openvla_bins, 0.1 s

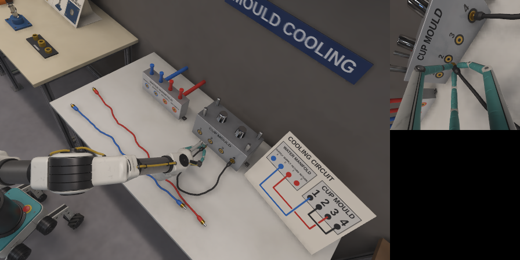R 34 85 1155, 51 -20 84, -47 75 46, 14, tips 0 -12 198, 12 5 199, -14 5 199. Base. Camera 1030, 18 -56 -81

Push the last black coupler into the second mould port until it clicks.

130 126 131 128 128 128 0 128 128 128 128 128 128 128 128 128 128 128 128
